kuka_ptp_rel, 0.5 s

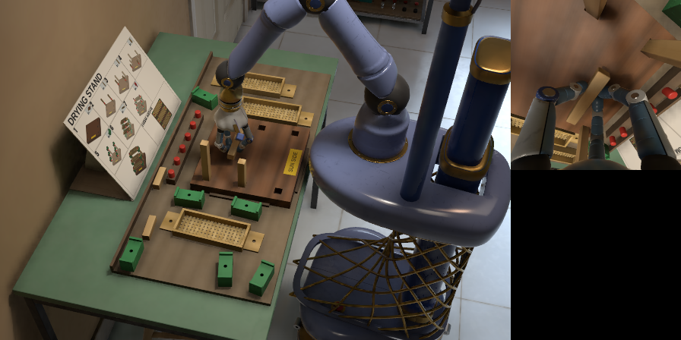R joints -14 29 0 119 4 31 3, 444 103 81, 0 3 -100, 99 13 1, 14, tips 0 -22 147, 8 8 143, -8 8 143. Torso joints 531. Base. Camera -87 1312 1420, 24 -63 -74, -93 -36 0

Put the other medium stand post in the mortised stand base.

PTP_REL {A1 27.25, A2 -1.29, A3 13.90, A4 -0.08, A5 18.68, A6 9.30, A7 -30.26}
GRIP(0.0)
SET_index({index_x 3.1, index_y -0.4, index_z 1.2})
SET_middle({middle_x -2.4, middle_y -0.5, middle_z 1.2})
